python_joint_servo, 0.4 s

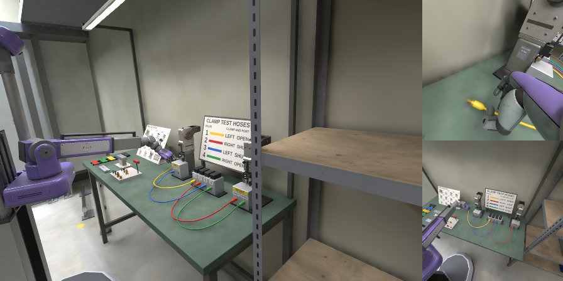R joints -29 81 179 -40 -61 104, 759 276 44, 31 22 -93, 59 -81 0, 11, tips 17 27 104, 17 69 106, 6 36 86, -8 31 78, -18 32 71. Torso joints 683. Base. Camera 402 -1308 586, 39 89 -24, 91 -41 -6
arm.servo_j([-0.501, 1.407, 0.179, -0.697, -1.056, 1.820])
arm.gripper.move(0.011)
arm.move_thumb(0.017, 0.027, 0.104)
arm.move_index(0.017, 0.069, 0.106)
arm.move_middle(0.006, 0.036, 0.086)
arm.move_ring(-0.008, 0.031, 0.078)
arm.move_little(-0.018, 0.032, 0.071)
torso.move(0.683)
base.move(0.000, 0.000, 0.000)

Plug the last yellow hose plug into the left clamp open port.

arm.servo_j([-0.507, 1.370, 0.209, -0.712, -1.032, 1.853])
arm.gripper.move(0.010)
arm.move_index(0.017, 0.068, 0.105)
arm.move_middle(0.006, 0.036, 0.087)
arm.move_ring(-0.008, 0.031, 0.077)
arm.move_little(-0.018, 0.032, 0.070)
base.move(0.000, 0.000, 0.001)
